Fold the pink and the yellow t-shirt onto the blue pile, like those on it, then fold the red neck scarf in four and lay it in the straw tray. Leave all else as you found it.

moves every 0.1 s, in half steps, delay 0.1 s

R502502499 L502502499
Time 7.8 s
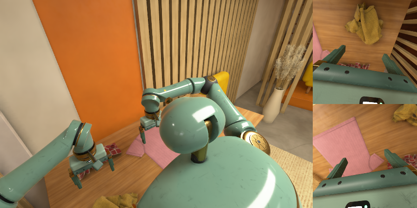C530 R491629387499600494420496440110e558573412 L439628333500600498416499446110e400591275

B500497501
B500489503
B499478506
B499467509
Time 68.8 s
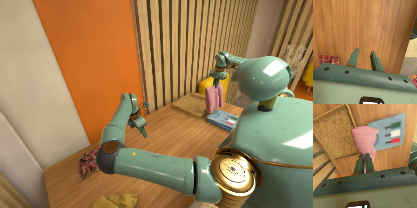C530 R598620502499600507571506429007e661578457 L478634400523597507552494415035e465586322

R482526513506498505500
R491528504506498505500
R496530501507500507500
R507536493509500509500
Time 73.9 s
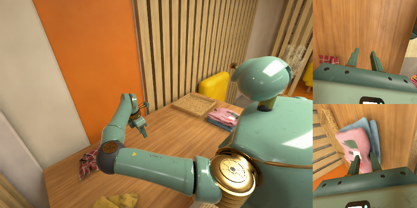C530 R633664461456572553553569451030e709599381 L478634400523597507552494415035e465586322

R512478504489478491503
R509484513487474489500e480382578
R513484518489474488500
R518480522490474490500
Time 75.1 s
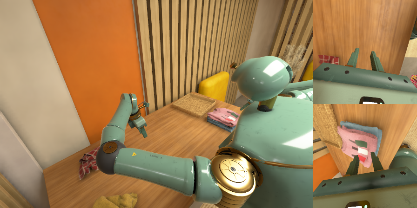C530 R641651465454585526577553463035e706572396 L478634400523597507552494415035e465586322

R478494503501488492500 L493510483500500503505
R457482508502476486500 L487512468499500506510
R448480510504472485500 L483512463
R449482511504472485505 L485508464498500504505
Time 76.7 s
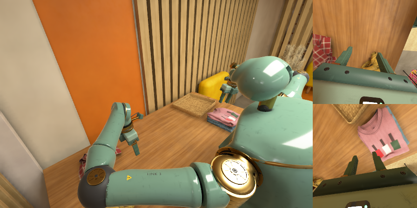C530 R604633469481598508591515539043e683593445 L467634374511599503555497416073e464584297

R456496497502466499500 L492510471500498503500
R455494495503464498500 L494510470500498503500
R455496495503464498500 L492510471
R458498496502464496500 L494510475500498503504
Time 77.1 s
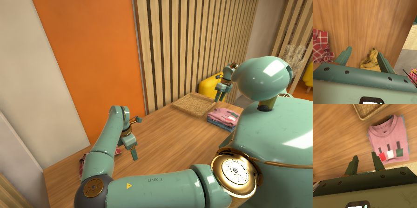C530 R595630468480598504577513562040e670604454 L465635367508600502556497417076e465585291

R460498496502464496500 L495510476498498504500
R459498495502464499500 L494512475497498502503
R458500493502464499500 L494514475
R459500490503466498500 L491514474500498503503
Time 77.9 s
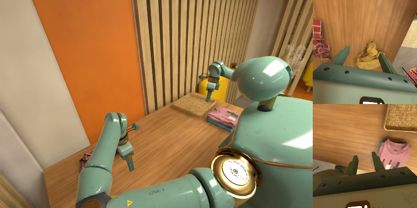C530 R579626464483599498536508593040e651602462 L462636357504600501558498419086e467586283

R465506478502464499500 L494512475500498503500
R468506476503464500500 L494512475
R470508475504468502500 L494512475498500501500
R469510473502468503500 L496514473498500501500
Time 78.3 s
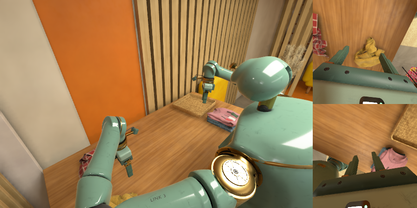C530 R571626460486599495509506599040e643599464 L461637352503600501559499419091e468587278

R469510470503468505500 L495514476
R470510468503470505500 L494512477500500500504
R468508469503470505500 L495512476
R465508468503468505500 L495512476
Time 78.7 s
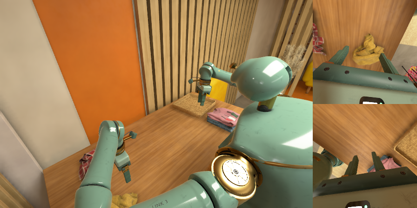C530 R564626453484599494485504599040e636599465 L459637347502600500559499419095e470588273

R465510468502468503500 L494512477
R466512470501470504500 L494512477500500500503
R465512468502468506500 L494512477
R466512465503468505500e462508498 L495512479
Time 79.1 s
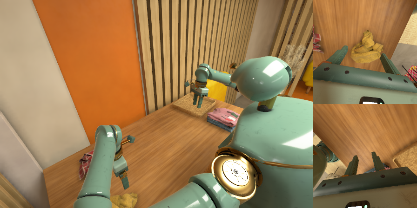C530 R556626446483598491458501591040e626598465 L458638341502600500559499419098e473590268

R464512467503470505500 L495512479
R462516468503470505500 L495510479500500500503
R461516466503468505500 L497510478
R462514468502470506500 L498512480
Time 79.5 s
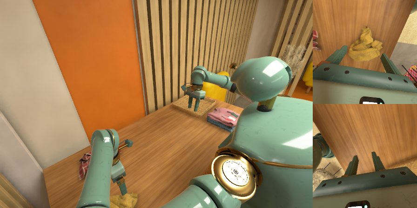C530 R547628439482598490437496578040e617599464 L457639336502600500559499419101e475591264

R476512480501482504500 L499512488
hold
R500510500500500500500
hold
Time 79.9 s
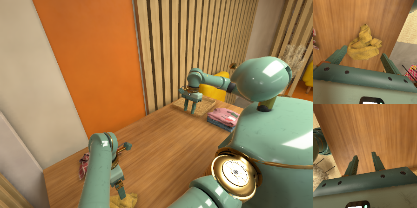C530 R543628435481597488429494570040e614599463 L456639334502600500559499419101e476591263

R506510501 L501516502500500500490
R536512506496500505500 L514544517500496500500
R567512511490500510500 L529574531498494501491
R576514514488500511500 L532584534500492500500
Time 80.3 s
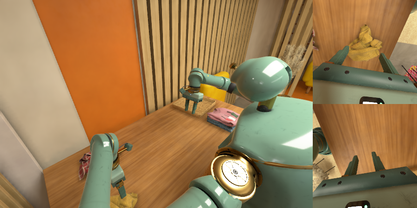C530 R546628436480597487429494570040e618600464 L457643336502600500560499420091e475591264

R572516512491500511500 L525584531500492500491
R566518507490500510500e586530490 L519582523501492502500
R561520503490500510500 L516580516503494500500
R557522501491500509500 L511582509
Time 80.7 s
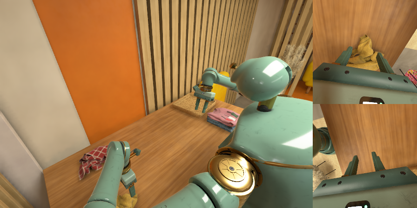C530 R562630439471594480430494571040e638606463 L463660343502600499564498424072e471593270

R553522502491500509500 L508582504
R544522503491500509500 L505576504e493510517
R536520502492500506500 L504562502500498500503
R528516502493500505500 L500544500
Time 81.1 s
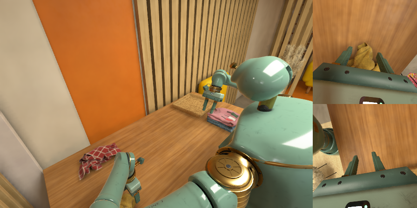C530 R574633439464589473430493571040e658609458 L465677345502600500565498424072e469597275

R520512503 L498530501500500500495
R514510502497500502500 L498520501
R508510501497500502500 L500516500
R506508501
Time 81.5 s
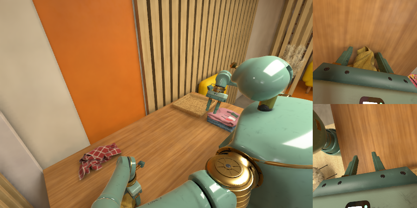C530 R578634440461587470430494572040e664608456 L465681345502600499566498425070e469598276

R502508499500500503500 L500510500
hold
R500510500500500500500
hold
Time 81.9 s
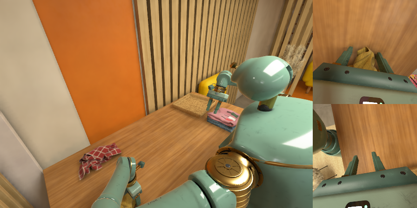C530 R578633440460587470431493572040e665608456 L465682345502600500566498425070e469598276

hold
hold
L502508499501500502490
hold
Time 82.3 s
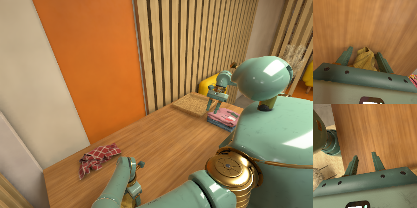C530 R578633440461587470431493572040e664608456 L465681345502600500566499425061e469598276

L500510500
hold
L500510500500500500490
hold
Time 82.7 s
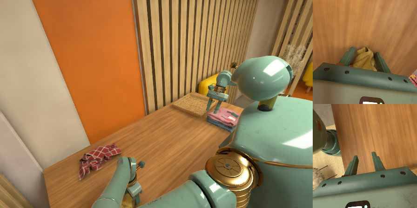C530 R578633440461587470431493572040e664608456 L465682345502600500566499425050e469598276

hold
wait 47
L502508499500500500490
hold
hold
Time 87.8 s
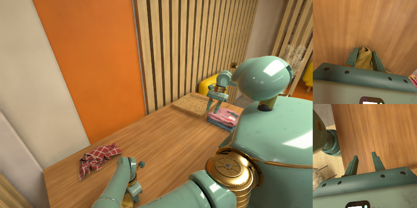C530 R578633440461587470430493572040e664608456 L465681345502600500566499425040e469598276

hold
hold
hold
hold
hold
hold
hold
hold
hold
hold
hold
hold
hold
hold
hold
hold
hold
hold
hold
hold
hold
hold
hold
hold
hold
hold
hold
hold
hold
hold
hold
hold
hold
hold
hold
hold
hold
hold
hold
hold
hold
hold
hold
hold
hold
hold
hold
L500510500500500500490
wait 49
L500508500500500500490
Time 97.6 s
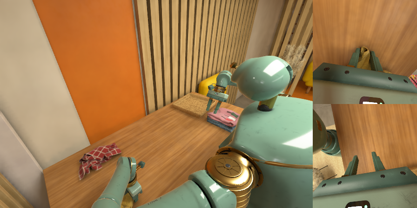C530 R578633440461587470430493572040e664608456 L465682345502600500566499425031e469598276

hold
hold
L502510499500500500497
hold
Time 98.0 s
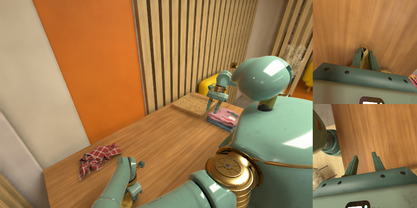C530 R578633440461587470430493572040e664608456 L465681345502600500566499425018e469598276

hold
L500510500500500500491
hold
hold
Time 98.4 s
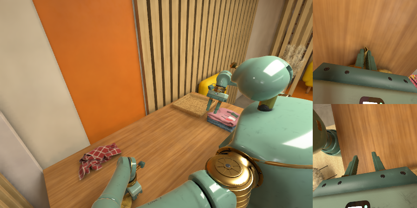C530 R578633440461587470430493572040e664608456 L465682345502600500566499425009e469598276

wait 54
L498474497507500493500
L493438497514500485500
L492426499516500484500
L491428501514500482500
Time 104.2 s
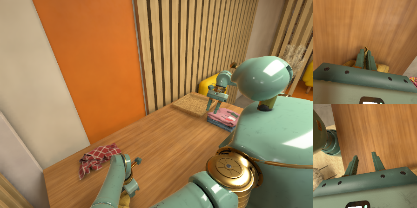C530 R578633440460587470430493572040e664608456 L464671345509599507566499425008e471596271

L493426505514500482500
L496422505514500482500
L496422505514500482500
L499424506514500482500
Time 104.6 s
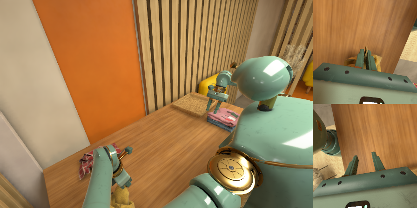C530 R578633440461587470431493572040e664608456 L463649346523595519566499425008e474593265

L497424507513500484500
L497424507513500484500
L501422512512500486500
L506420515512500486500
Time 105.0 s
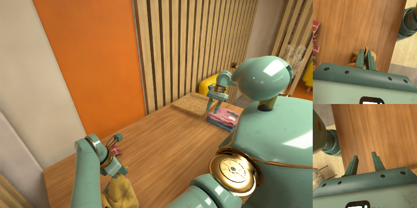C530 R578633440461587470430493572040e664608456 L462632347533590528566500425008e475591264

L509420520512502486500
L509420523512502486500
Re498500501 L511420526511500485500e489476523
L514424527511500485500
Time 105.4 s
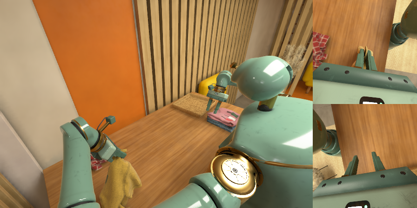C530 R578633440461587470430493572040e664608456 L464609353543582537565500424008e472587269

L515426528512500486500
R502508499 L516428530512500486500
L516430530514500485500
L518432532514500485500
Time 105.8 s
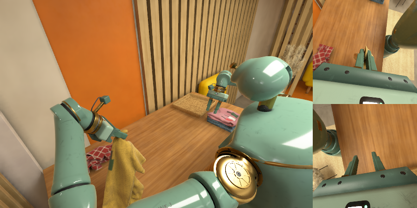C530 R578633440461587470430493572040e664608456 L468590360552573544565500424008e470582275

L520434535511500487500
L522438538510500490500
L525442539509500491500
L529440541509500489500
